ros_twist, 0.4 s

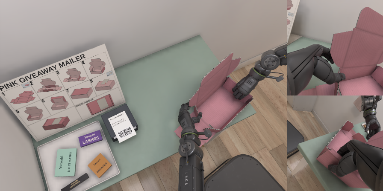R 456 -102 813, 1 -4 -100, -16 99 -4, 14, tips 14 26 104, 14 53 105, 3 53 104, -10 52 101, -23 50 92. L 517 140 871, 16 -85 -50, -99 -12 -10, 41, tips 15 -14 104, 18 -70 104, 4 -66 105, -11 -63 102, -24 -64 92. Base. Camera 372 501 1738, 34 -24 -91, -58 -81 0

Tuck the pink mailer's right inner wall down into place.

right_twist: {linear: {x: 0.000, y: 0.000, z: 0.000}, angular: {x: 0.00, y: 0.00, z: 0.00}}
right_gripper: {position: 0.000}
right_thumb: {thumb_x: 0.000, thumb_y: -0.002, thumb_z: 0.002}
right_index: {index_x: -0.002, index_y: -0.003, index_z: -0.001}
right_middle: {middle_x: 0.000, middle_y: 0.000, middle_z: 0.000}
right_ring: {ring_x: 0.000, ring_y: 0.000, ring_z: 0.000}
right_little: {little_x: 0.000, little_y: 0.000, little_z: 0.000}
left_twist: {linear: {x: 0.002, y: 0.017, z: 0.009}, angular: {x: 0.00, y: 0.00, z: 0.00}}
left_gripper: {position: 0.059}
left_thumb: {thumb_x: -0.002, thumb_y: 0.008, thumb_z: 0.000}
left_index: {index_x: 0.000, index_y: 0.005, index_z: 0.006}
left_middle: {middle_x: 0.000, middle_y: -0.010, middle_z: 0.000}
left_ring: {ring_x: 0.001, ring_y: -0.014, ring_z: 0.000}
left_little: {little_x: 0.003, little_y: -0.016, little_z: -0.003}
cmd_vel: {linear: {x: 0.000, y: 0.000}, angular: {z: 0.000}}
